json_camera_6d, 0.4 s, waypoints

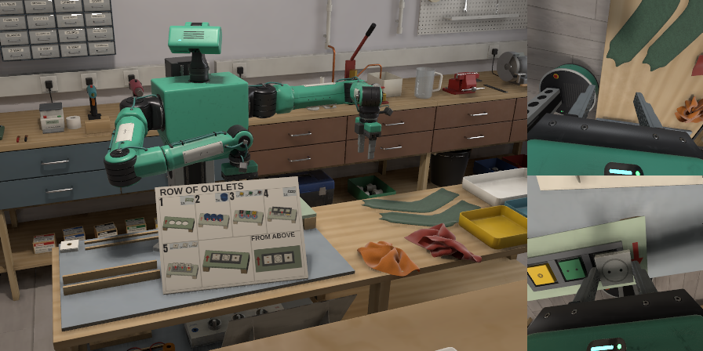R -80 73 1892, -2 93 38, -94 11 -32, 54. L 372 -84 2084, -1 93 38, 33 36 -87, 64. Base. Camera 942, 0 -92 -39
{"right": {"position": [-0.080, 0.073, 1.892], "rotation": [0.336, 0.361, -0.870, -0.942, 0.113, -0.316], "gripper": 0.054}, "left": {"position": [0.372, -0.084, 2.084], "rotation": [0.944, -0.119, 0.307, 0.330, 0.360, -0.873], "gripper": 0.064}, "base": [0.000, 0.000, 0.000]}

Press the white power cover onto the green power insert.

{"right": {"position": [-0.003, 0.069, 1.928], "rotation": [0.336, 0.358, -0.871, -0.942, 0.119, -0.315], "gripper": 0.043}, "left": {"position": [0.372, -0.084, 2.084], "rotation": [0.944, -0.120, 0.307, 0.330, 0.360, -0.873], "gripper": 0.064}, "base": [0.000, 0.000, 0.000]}
